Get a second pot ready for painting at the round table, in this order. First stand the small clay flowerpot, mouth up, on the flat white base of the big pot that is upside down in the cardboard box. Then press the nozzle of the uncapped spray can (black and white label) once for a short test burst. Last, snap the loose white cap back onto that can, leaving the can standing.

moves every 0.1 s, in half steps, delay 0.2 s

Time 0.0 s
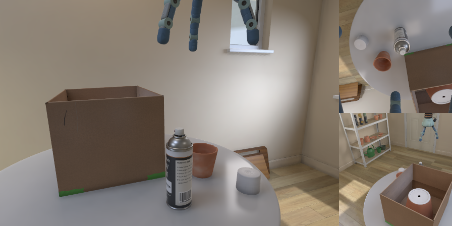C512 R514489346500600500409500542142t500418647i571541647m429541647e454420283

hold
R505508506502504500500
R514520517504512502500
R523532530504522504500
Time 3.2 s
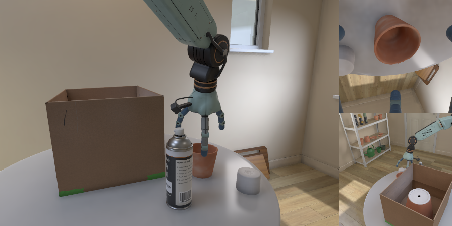C512 R523550399501594534503466594134t500425647i565538647m435538647e474456314

R510546521t500508502i486492502m514492502
R506540518t500499500i498499500m502499500
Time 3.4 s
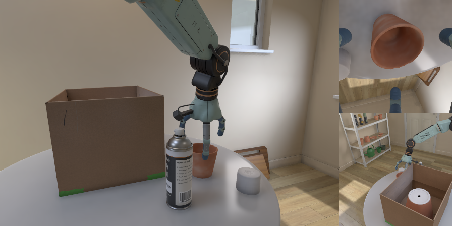C512 R525556402501594534503466594122t500431647i560535647m440535647e475462316

R504536516t500500499
R501536514t500499499i499500499m501500499
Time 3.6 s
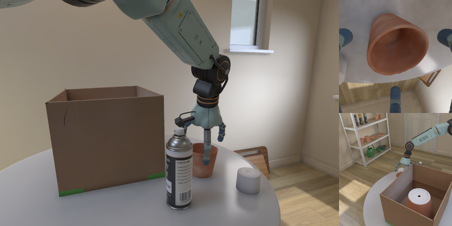C512 R526560405501594534503466594114t500433648i555532648m445532648e477467318

R499532512t500511501i486492500m514492500
R499528510t500501500i502501500m498501500
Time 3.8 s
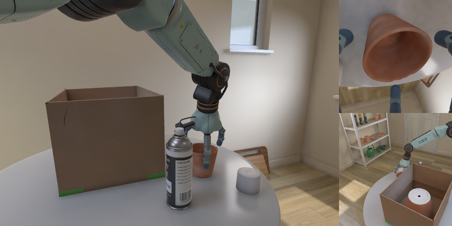C512 R526565407501594534503466594116t500432647i556532647m444532647e478473320

R501516506i506503499
hold
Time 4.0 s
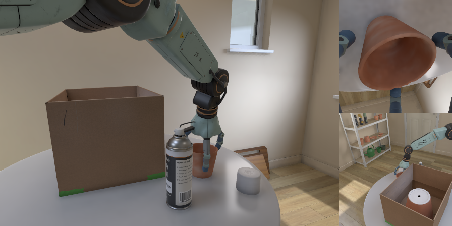C512 R526568407501594534503466594102t500437648i549529647m451528647e478475321

hold
hold
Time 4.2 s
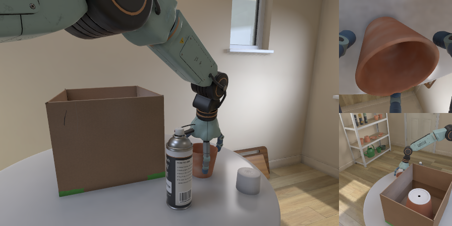C512 R526569408501594534503466594114t500434647i555532647m444532648e478477321

Rt500510500i495497500m503498499
Rt500508500i495497500
Rt500505500
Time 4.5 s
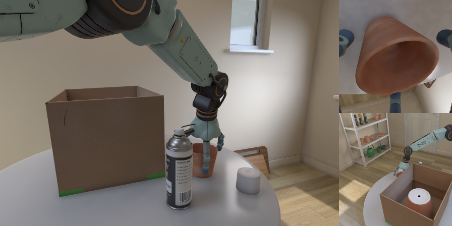C512 R526569408501594534503466594118t500433647i558533646m442533647e478477321

Ri495497500m504498500
Ri495497500m505497500
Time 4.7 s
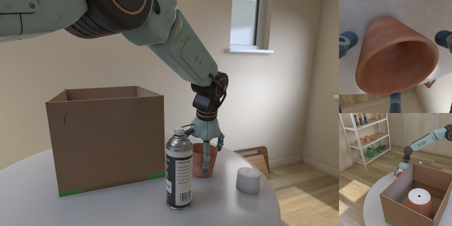C512 R526569408501594534503466594109t500440647i554531646m445532647e478477321

Rt500501500i495497500m505497500
Rt500502500i495497500m505497500
Rt500503500i495497500m505497500
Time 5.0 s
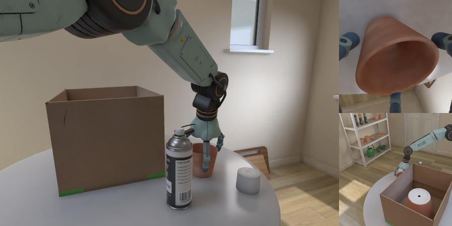C512 R526569408501594534503466594103t500440647i551529646m448530646e478477321

Rt500503500i495497500m505497500
Rt500504500i499500500m505497500
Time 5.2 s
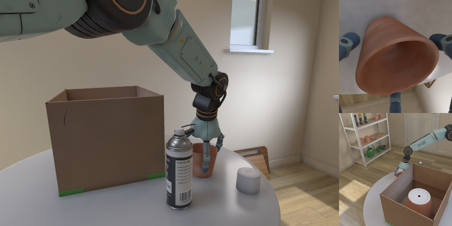C512 R526569408501594534503466594098t500441647i548528646m451528646e478477321

Rt500504500m505497500
Rt500500499m505497500
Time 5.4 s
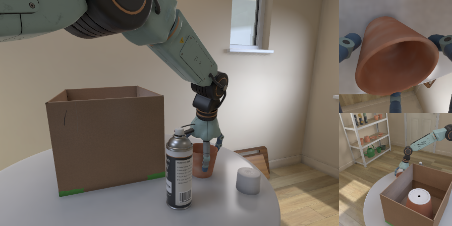C512 R526569408501594534503466594094t500443647i546527646m454527646e478477321

Rt500501500i496498500m503498500
Rt500507500i489493500m509495500
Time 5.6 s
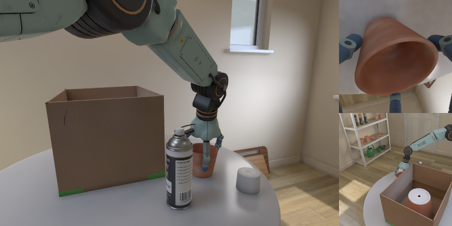C512 R526569408501594534503466594091t500444646i547527646m457525646e478477321

Rt500513500i482490498m515491498
Rt500515499i481489497m518490497
hold
R500498500
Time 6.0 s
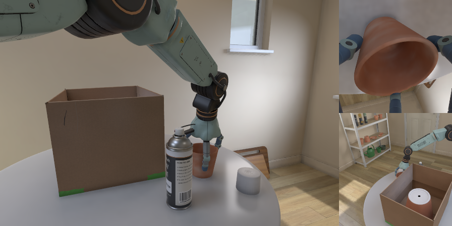C512 R526569408501594534503466594087t500445647i544526647m458524647e478477321

R500480500
R500460500
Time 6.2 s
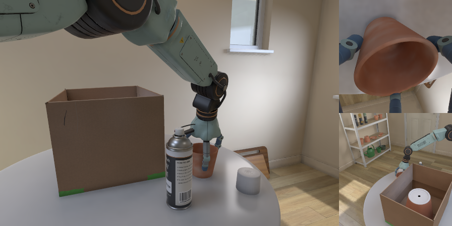C512 R526569408501594534503466594087t500446647i544526646m458524647e478477321

R500444500
R500438500
